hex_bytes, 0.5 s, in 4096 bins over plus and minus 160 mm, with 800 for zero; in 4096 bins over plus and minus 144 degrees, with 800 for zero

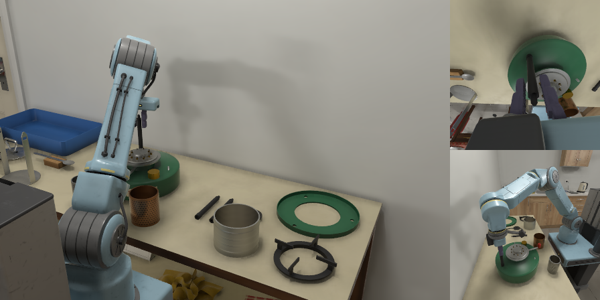R -283 499 1324, 0 100 0, 98 0 -21, 22. Camera 668, 0 41 91, 100 -1 0

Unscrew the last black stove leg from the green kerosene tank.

87483C8077FE800B4BB00
